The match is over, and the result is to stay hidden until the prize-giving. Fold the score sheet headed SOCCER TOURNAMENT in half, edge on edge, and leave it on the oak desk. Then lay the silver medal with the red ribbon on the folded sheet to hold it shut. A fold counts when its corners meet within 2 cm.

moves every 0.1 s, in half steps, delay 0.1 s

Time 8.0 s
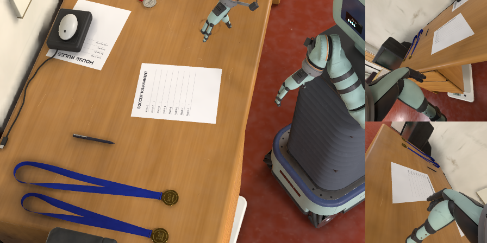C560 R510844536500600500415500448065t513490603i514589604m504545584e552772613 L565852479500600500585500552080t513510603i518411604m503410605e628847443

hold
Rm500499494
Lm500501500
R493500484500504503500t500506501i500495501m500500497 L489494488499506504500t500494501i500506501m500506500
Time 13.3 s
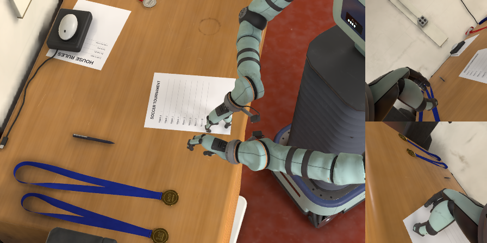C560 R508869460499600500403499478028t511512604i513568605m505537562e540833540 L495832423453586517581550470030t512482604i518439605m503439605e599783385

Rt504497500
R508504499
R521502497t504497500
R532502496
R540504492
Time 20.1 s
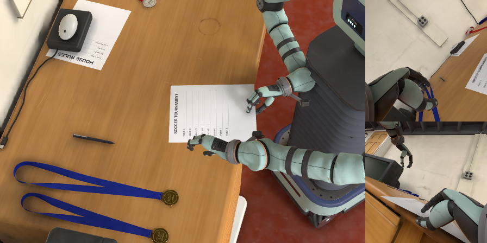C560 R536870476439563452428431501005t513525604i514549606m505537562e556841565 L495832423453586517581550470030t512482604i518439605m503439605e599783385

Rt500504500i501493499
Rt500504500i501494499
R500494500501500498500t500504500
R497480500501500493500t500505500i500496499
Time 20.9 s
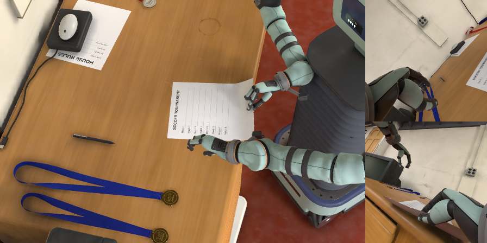C560 R534863476446569451421439501000t512532605i514543605m505537562e554839567 L495832423453586517581550470030t512482604i518439605m503439605e599783385

R479452500500500466500t501508497i501493497m500500499e481486507
R479456500500500466500t501512495i502488495m500500497e486490504
R477458502500500466500t502513495i503486495e487492500
R477462502500500466500m500500497e485494496
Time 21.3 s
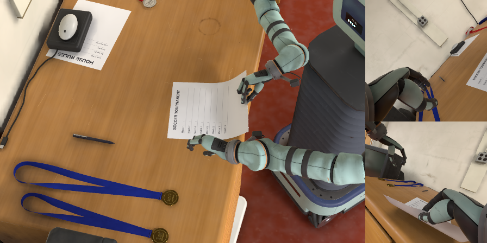C560 R529853476465580451408461501000t512534605i514544605m505537561e550836569 L495832423453586517581550470030t512482604i518439605m503439605e599783385

R477466499500500466500i500487495m500500497e486494491
R477470499500500466500t502511496e486494488
R476474501500502466500t503511496m500500497e483492489
R476478501500502466500
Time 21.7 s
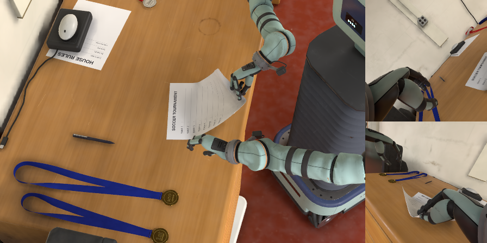C560 R524846476491586451401490501000t510537604i520538604m505537557e546834567 L495832423453586517581550470030t512482604i518439605m503439605e599783385

R476480501500500466500m500500498
R475480502498500465500m500500498
R472482502498500465500m500500498
R463482500501500464500m500501498
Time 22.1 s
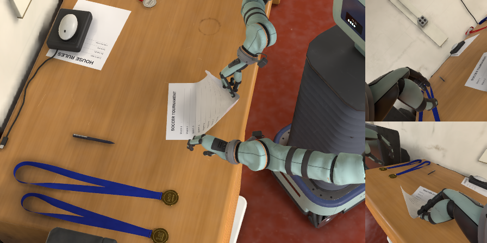C560 R519842476511586450401514502000t509538603i520538604m505537555e543832566 L495832423453586517581550470030t512482604i518439605m503439605e599783385

R452482501501500464500
R436484501500500466500
R423486501500500466500
R418494501500500466500
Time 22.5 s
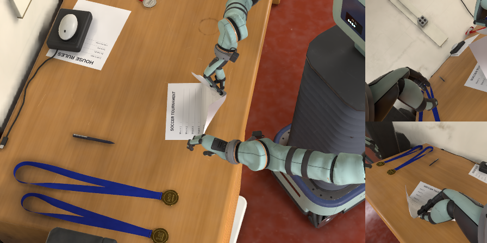C560 R509839476534580450408540502000t509538603i520538604m505538553e535826563 L495832423453586517581550470030t512482604i518439605m503439605e599783385

R412506502500500466500
R409520502499502467500
R409536502499502467500
R415554502500500469500
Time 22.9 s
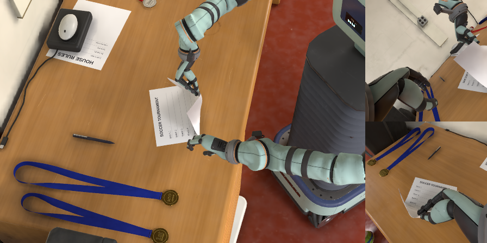C560 R489841476554567450423563501000t509538603i520538604m505538553e526819556 L494832423453586517581550470030t512482604i518439605m503439605e600783385

R428568502500500472500
R450578500501502477500
R470582501503502481500t505510497
R489572501503502490500
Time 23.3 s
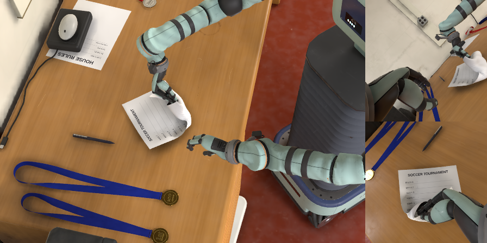C560 R473854476569552449440580500000t509538603i520537604m505538553e521812540 L494832423453586517581550470030t512482604i518439605m503439605e600783385

R503558503
R507536504503500503500
R507522504t506515496i498494497
hold
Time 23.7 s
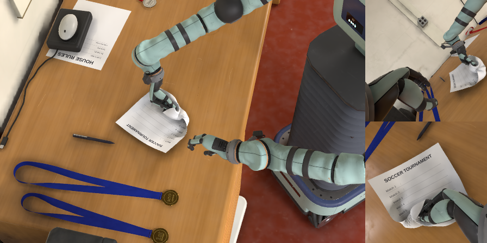C560 R472865477571547449445583500000t507535604i519535603m505537552e520806529 L495832423453586517581550470030t512482604i518439605m503439605e599783385

Ri499492496
hold
hold
hold
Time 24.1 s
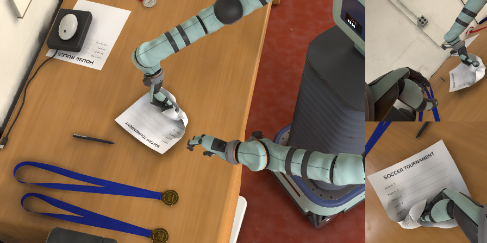C560 R471866476571548449445583501000t506535605i515538604m505538552e520806529 L495833423453586517581550470030t512482604i518439605m503439605e599783385

hold
R507484504502500510500
R512466505503498518500
R516454509501498524500
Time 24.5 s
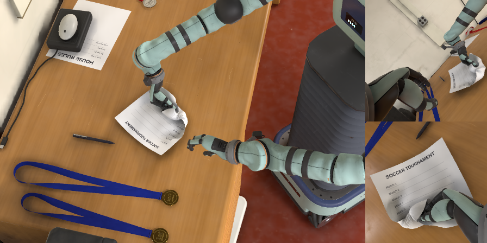C560 R471865476570550449442582502000t506536605i515538604m505538553e521810532 L495833423453586517581550470030t512482604i518439605m503439605e600783385

R521450510500498531500
R525454508500498534500e521534556
R528462508500498531500
R526470509500496531500
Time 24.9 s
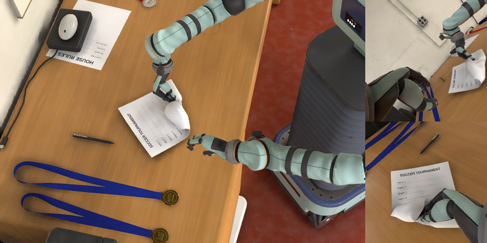C560 R474856478557565450426567501000t506536605i515538604m505538553e525818548 L495832424453586517581550470030t512482604i518439605m503439605e600783385

R526476509500496534500
R528480510500496534500
R531482510499496533500
R532486509499498533500
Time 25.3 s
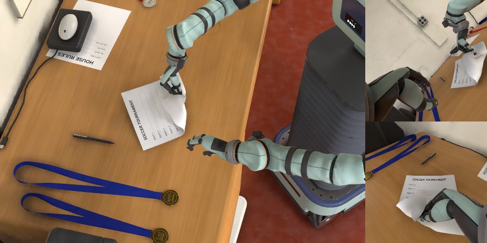C560 R479851480540578451411546500000t506536605i515538604m505538553e530823558 L494832423453586517581550470030t512482604i518439605m503439605e599783385

R530490507499498533500
R530496507499498533500
R530502507499498533500
R532506506499496533500
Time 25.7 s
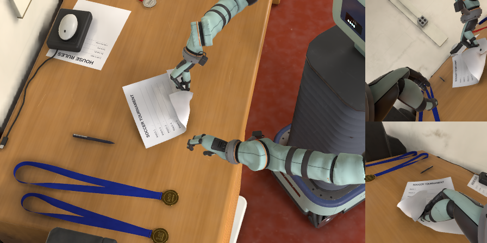C560 R484850482520585451402521498000t506536605i515538604m505538553e537828566 L495832423453586517581550470030t512482604i518439605m503439605e600783385

R532508506499496533500
R532510506497498534500
R532512506497498534500
R532514506499498533500
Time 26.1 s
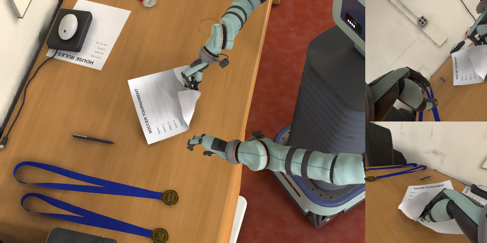C560 R491852484495587450400492496000t506536604i515537604m505538553e550835573 L495832423453586517581550470030t512482604i518439605m503439605e599783385

R532516506499498533500
R530516504497498534500
R529514506497498531500
R520508504499500520500
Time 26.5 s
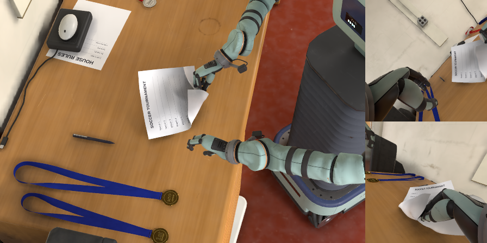C560 R496855485477583450405470494000t505536604i515537604m505538553e558838576 L495832423453586517581550470030t512482604i518439605m503439605e599783385

hold
hold
hold
hold
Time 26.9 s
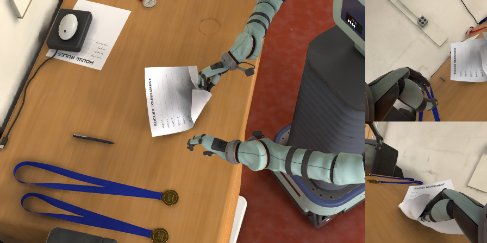C560 R498857485470581449408462494000t505536604i515537604m505538553e563840577 L494833423453586517581550470030t512482604i518439605m503439605e599783385

hold
hold
hold
hold
hold
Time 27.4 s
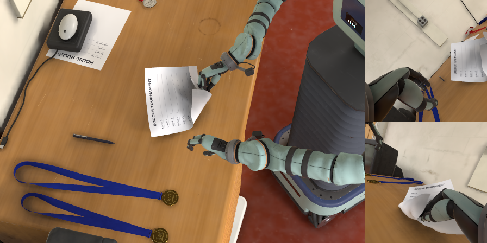C560 R498857485470581449408462494000t505536604i515537604m505538553e563840577 L495832423453586517581550470030t512482604i518439605m503439605e599783385

R509500495490502494500 L498504514502502501500t500495500i500504500m500504500
R519502490479506488500 L493514530503502500500
R523504488476508485500 L491518539503502500500t500495500i500504500m500504500
R523504491474510484500e530512489 L491520542503502500500t500496500i500504500m500504500
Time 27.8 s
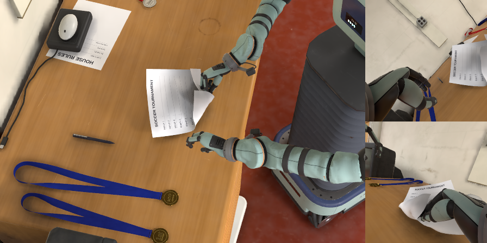C560 R501858483474576441405469502000t505536604i515537604m505538553e568842575 L493835429453586519581551470021t513477604i518443605m503443605e597786388

R525506489474510484500 L491522545503502500500t500496500i500504500m500504500
R526508488476508485500 L490524549502502501500t500501500i500501500m500499500
R527510486476508485500 L489526551503504503500t501492498i500505499m500502499
R527514486476508485500 L487526549504504501500t500499500i500502500m500502500
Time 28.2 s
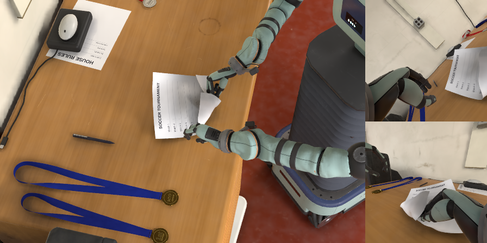C560 R506859480478568430403481512000t505536604i515537604m505538553e574844573 L490841438453586522580551470017t513475604i518446605m503445605e594792393

R528518485479506488500 L487526549t501492498i500505499m500503500
R530522483482506487500 L487524549503502500500t502483493i499511496m500506498
R530522483485506490500 L490522546t499500500i500501500m500501500
R526520488490504494500e524506487 L491520542502502501500t500495498i500504499m500502499
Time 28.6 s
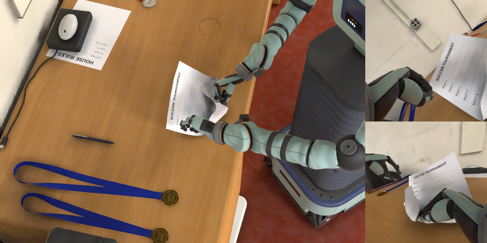C560 R513865476480557421402494520000t505536604i515537604m505538553e585847568 L487848450454585525580552469000t514463601i517454603m503450604e589799404

R515512492 L492518538503502503500t499510503i501495502m500498501
R504502498498500499500 L493514533
R502498501 L496508520
L500500506500500500500m500499501
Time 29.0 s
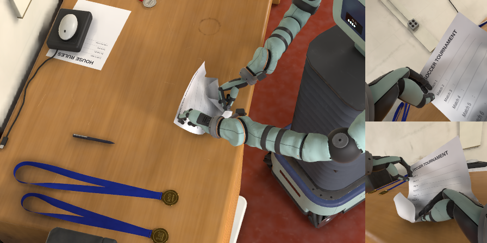C560 R514866475481556419402496521000t505536604i515537604m505538552e587848567 L485851457454585527579553469009t513471604i518450605m503449605e587803409

L503496500t500501501
hold
hold
hold
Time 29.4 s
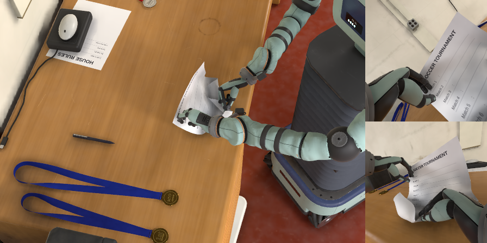C560 R514866475481556419402496521000t505536604i515537604m505538552e587848567 L485851457454585527579553469012t513473605i518449605m503448605e586803410

hold
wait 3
R503496500 L500506516
R506494500 L494518532
R507494501 L493522539
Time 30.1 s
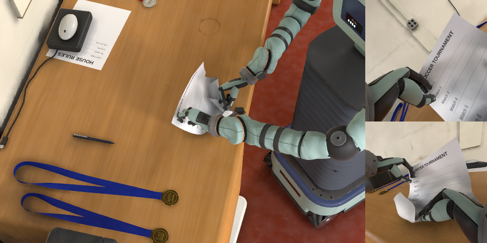C560 R515866475481556419402496521000t505536604i515537604m505538552e587848567 L484854460454585527579553469012t513473605i518449605m503448605e585804414

R507494501 L493522539500500500500
R508494499 L493528536
R508494499 L496532533
R508494499 L499532523
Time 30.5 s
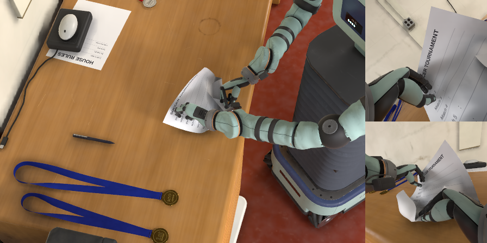C560 R516865475481556419402496521000t505536604i515537604m505538552e588848567 L482861469454585527579553469012t513473605i518449605m503448605e583808424

R507494498 L503530515
R507494498 L504526511
R508496499 L502520507
R506496500 L503510505
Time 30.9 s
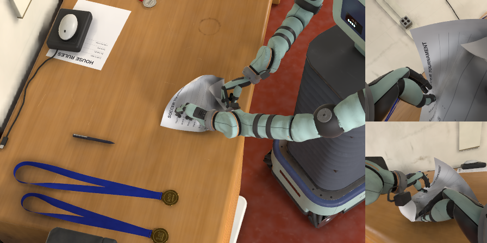C560 R517865475481556419402496521000t505536604i515537604m505538553e589848567 L482867471454585527579553469012t513473605i518449605m503448605e582809432

R506496500
R511496499503500500500
R521496500507500501500
R527498499508500499500 Lt500501500
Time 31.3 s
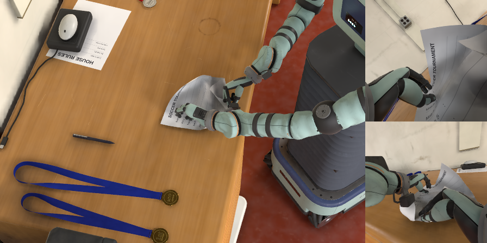C560 R519865475481557420402496521000t505537604i515537604m505538553e590848567 L482868472454585527579553469011t513472605i518449605m503448605e582809433

R527498496508500499500
R527496496510500501500
R527496499510500501500 Lt499501500
R527498499508500499500e506500500
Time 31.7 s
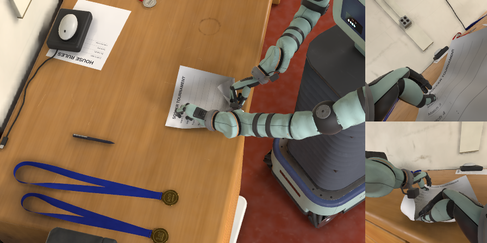C560 R524865475481563425402494521000t505537604i515537604m505538553e594848566 L482868472454585527579553469011t513473604i518449605m503448605e582809433

R525498498508500499500e497500503
R525496498508500499500e499500502
R525496498508500499500
R517498499506500500500e500500500
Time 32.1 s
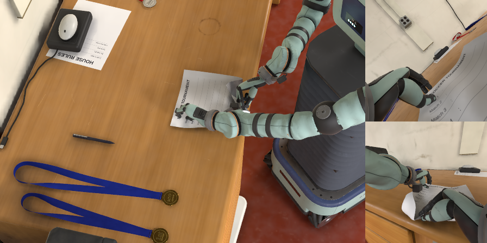C560 R530865475481568430402493521000t505537604i515537604m505538553e596848566 L482868472454585527579553469012t513473604i518449605m503448605e582809433

R508498499
hold
Lt498500500
hold
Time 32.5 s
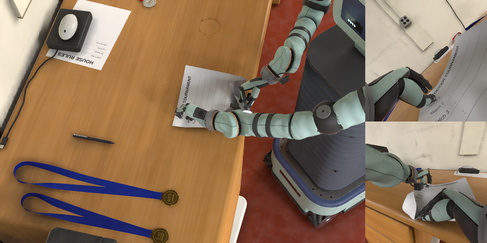C560 R531865474481569430402493520000t505537604i515537604m505538553e596848566 L482868472454585527579553469012t513473604i518449605m503448605e582809433

hold
hold
Lt499501500
hold
R506498500
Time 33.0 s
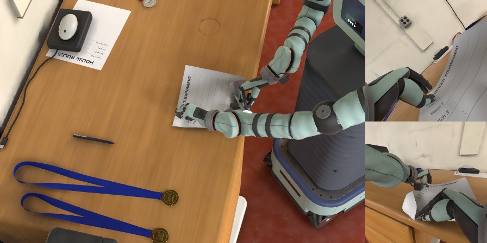C560 R531865474481569430402493520000t505537604i515537604m505538553e596848566 L482868472454585527579553469011t512473604i518449605m503448605e582809433

R516500500
R524504499
R530506499e502496510 Lt500501501
R530506499e493496515
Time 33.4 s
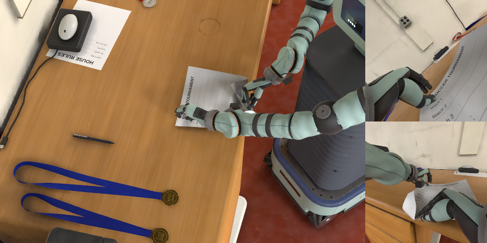C560 R534866474481569430402493520000t505537604i515537604m505538553e598847566 L482868472454585527579553469012t512473604i518449605m503448605e582809433

R528506498e502498510
R527506499
R524504499 Lt499500500
R518502500
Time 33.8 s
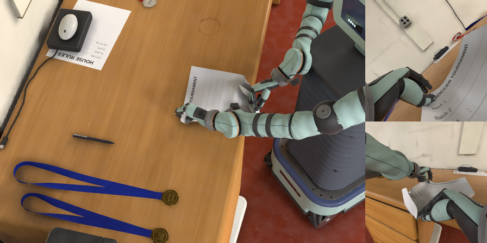C560 R540868474481569430402493520000t504537604i516537604m505538552e600846569 L482868471454585527579553469012t513473605i518449605m503448605e582809433

R510500501
hold
Lt499501499
R503498500
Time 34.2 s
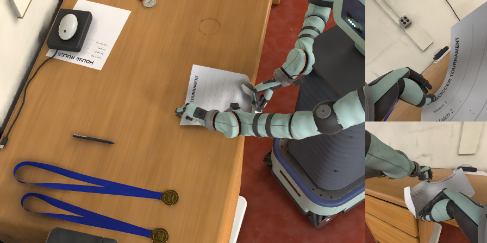C560 R541868474481569430402493520000t504537604i516537604m505538552e600846569 L482868472454585527579553469012t513473605i518449605m503448605e582809433

hold
L503496500
Lt499500500
hold
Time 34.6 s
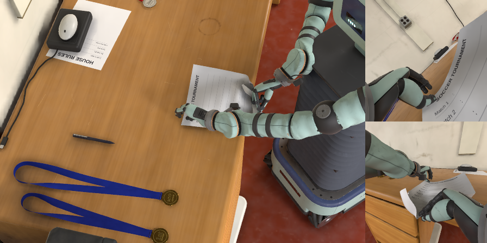C560 R541868474481569430402493520000t504537604i516537603m505538552e601846569 L482868471454585527579553469012t513474604i518449605m503448605e582809433

hold
hold
Lt500500501
hold
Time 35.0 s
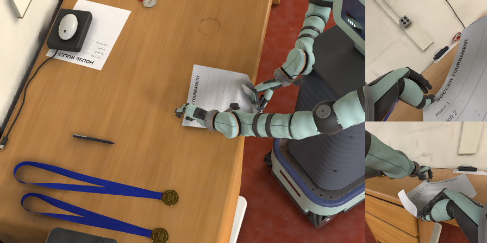C560 R541868474481569430402493520000t504537604i516537603m505538552e601846569 L482868471454585527579553469012t512473604i518449605m503448605e582809433

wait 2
Rt509510497i501493497
Rt508499500i499505501m500500503
Rt507486501i497521503m500498506
Rt507486500i498523502m500499508
Rt508479500i497525500m500499508 Lt501501500
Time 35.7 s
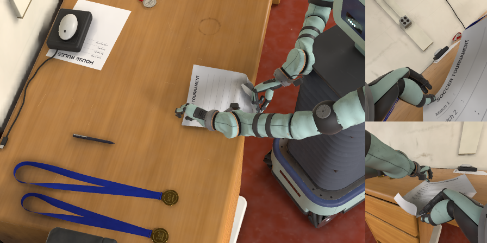C560 R541868474481569430402493520000t507532604i514545605m505537557e601846569 L482868471454585527579553469011t512473605i518449605m503448605e582809433

Rt507483499i499519498m500500503
Rt502492500i499506499m500500502
Rt500499500i500499500 Lt500501500
Rt498502501i500496501
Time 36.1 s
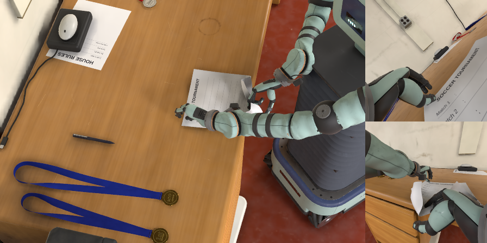C560 R541868474481569430402493520023t514515604i512564604m505536562e601846569 L482868471454585527579553469011t513473605i518449605m503448605e582809433

hold
R506498500
R511496499t500501500
R515496497
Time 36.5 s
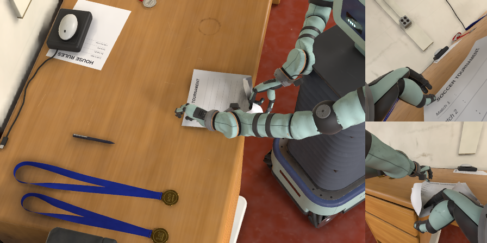C560 R542868474481569430402493520020t512516605i513562605m505536562e601846569 L482868471454585527579553469012t513473604i518449605m503448605e582809433

R518496497
R520496498
R520496498e497500503
R515496497i500497500e491500505
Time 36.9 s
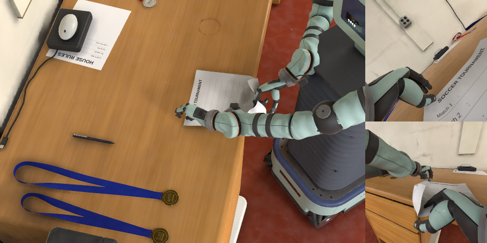C560 R546868474481569430402493520020t513517605i512563605m505536562e603846569 L482868471454585527579553469012t513473604i518449605m503448605e582809433

hold
hold
R503498500i500499500
Ri500501500
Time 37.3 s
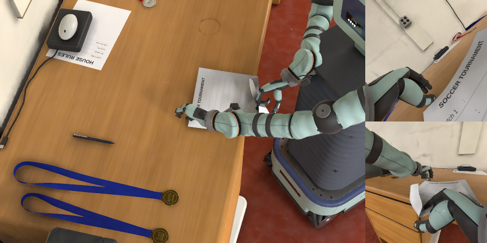C560 R547868473481569430402493520019t513517605i513561605m505536562e603846569 L482868471454585527579553469012t513473604i518449605m503448605e582809433

hold
hold
Lt499500500
hold
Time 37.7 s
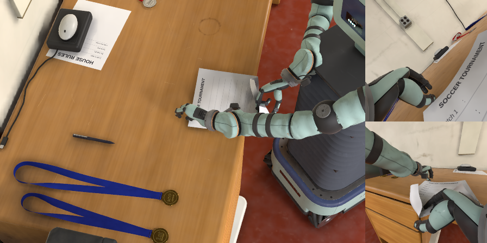C560 R547868473481569430402493520020t513517605i513562606m505536562e603846569 L482868471454585527579553469012t513473604i518449605m503448605e582809433

hold
R497476500504494501500t500495500i500504500 L502490494t500496500i500504500m500504500
R494454500507488504500t500494500i500506500 L502482488t501492498i499505499m500503499
R492438501512484505500 L502478486t502481493i499512495m500507497
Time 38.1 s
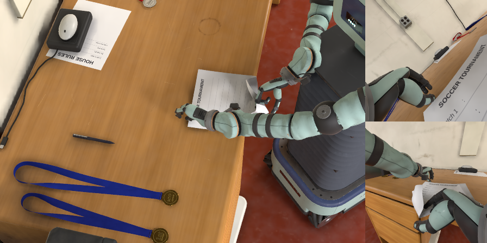C560 R546863474483571431402492516025t513514605i513565606m505536563e601846569 L482866470454585527579553469006t513470604i518452605m503451605e582809431

R486430501515480504500t500497500e458508491 L502478486t504473486i499518491m500510495
R481438505518476507500e443508496 L500476482t500503501i500499501m500499501
R478456508519474508500e436504501 L500472479t502496499i500505499m500500501
R475472511520472507500 L501470480t503487494i501512495m501503499
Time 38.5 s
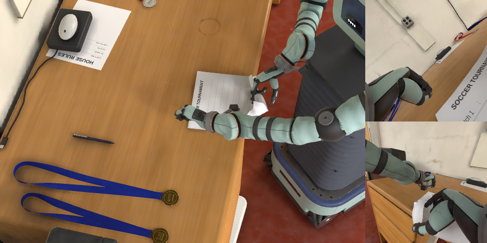C560 R543852475490578438401487500029t512511605i513568606m505536563e593847569 L481862467454585527579553469000t512463602i516454604m503454604e582807427

R474484512520472507500 L502468478t500506503i501498501m500498501
R473490514519472508500 L509464474500502497500
R473494514520474507500 L516462472497502495500
R473498514520474507500 L522462471495502493500m500499501
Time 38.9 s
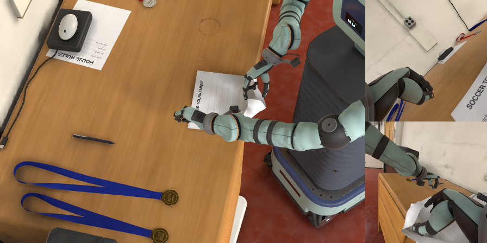C560 R537849478498586449404484477029t512511605i513568606m505536563e579846572 L482856461456586527580551468001t512467604i518453605m503453605e582803419

R473498514520472507500 L523460472495504493500
R473498514520472507500e425466521 L531464476492506491500
R473498514520472507500e426462519 L539470478490506487500
R473496514520472507500e432460516 L544472479490506484500
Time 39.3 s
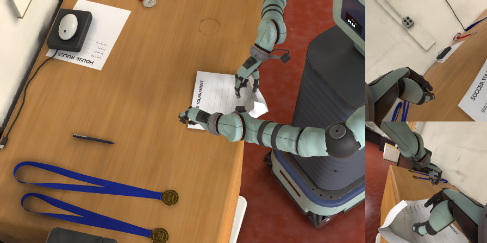C560 R530850481502593464412484454029t512511605i513568606m505536563e564840576 L487848455461589523582545463003t512469605i518453605m503452606e583793408

R473496514519472508500e437458513 L545472480490506484500
R474498512519474508500e441458511 L543472484490506487500
R474500512520474507500e445458509 L540474484490506487500
R473500514520472507500 L540476484490506487500
